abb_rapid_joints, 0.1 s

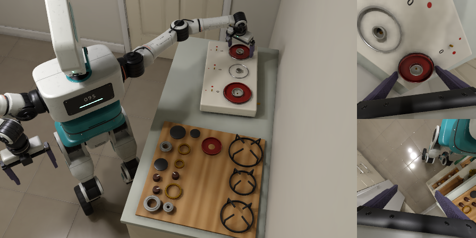R joints -6 130 30 117 -45 88 -141, 330 -292 283, 0 0 -100, 0 100 0, 128. L joints 93 113 -87 44 -106 81 -136, 8 891 92, -11 27 -96, -93 -37 1, 128. Torso joints 355. Base. Camera 1138 -163 1452, -52 30 -80, 50 87 0
T_ROB_R: MoveAbsJ [-5.8,130.5,30.1,116.6,-44.9,88.4,-140.8], vmax, fine, tool0;
T_ROB_R: g_MoveTo 128.0;
T_ROB_L: MoveAbsJ [92.8,112.8,-87.2,44.1,-106.4,80.7,-136.5], vmax, fine, tool0;
T_ROB_L: g_MoveTo 128.0;
Set_torso [355.3];
Set_base [0.0,0.0,0.0];

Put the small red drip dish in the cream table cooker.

T_ROB_R: MoveAbsJ [-5.8,130.4,30.0,116.6,-44.9,88.4,-140.8], vmax, fine, tool0;
T_ROB_L: MoveAbsJ [91.1,113.2,-84.7,44.9,-106.8,82.0,-136.3], vmax, fine, tool0;
Set_base [-0.2,0.0,0.0];
